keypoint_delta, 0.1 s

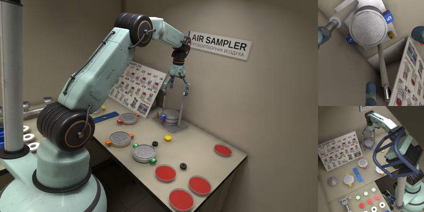R 122 370 974, 0 100 2, -94 -1 35, 118, tips 0 -67 146, 58 33 146, -59 34 147. Base. Camera 586, 4 43 90, 99 -10 0

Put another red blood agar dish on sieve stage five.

R521483483485500502516500497t500507500i495497500m508496500 B500500500
